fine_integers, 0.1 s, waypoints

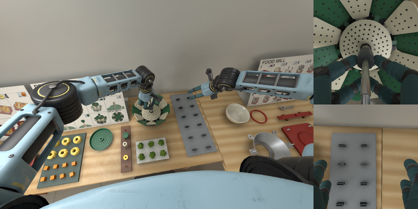R 495 -319 174, 42 2 -91, 4 -100 0, 112, tips 18 -66 131, 19 65 131, -19 65 132, -19 -65 131. L 505 -20 116, -1 -1 -100, -69 72 0, 19, tips 19 17 130, 19 -18 130, -19 -5 127, -19 6 127. Base. Head -9 57. Camera 122 -13 705, 53 -8 -84, -15 -99 0
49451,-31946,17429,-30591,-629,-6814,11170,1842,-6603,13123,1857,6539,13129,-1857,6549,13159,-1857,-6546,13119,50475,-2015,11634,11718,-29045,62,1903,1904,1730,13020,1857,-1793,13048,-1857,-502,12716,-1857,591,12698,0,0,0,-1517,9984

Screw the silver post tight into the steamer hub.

49424,-31962,17431,-30602,-633,-6812,11170,1845,-6559,13124,1857,6604,13169,-1857,6588,13144,-1857,-6593,13160,50470,-2032,11460,11748,-29045,44,414,1846,329,12492,1957,506,12049,-1857,675,12106,-1857,-639,12091,-9,19,2,-1503,9979
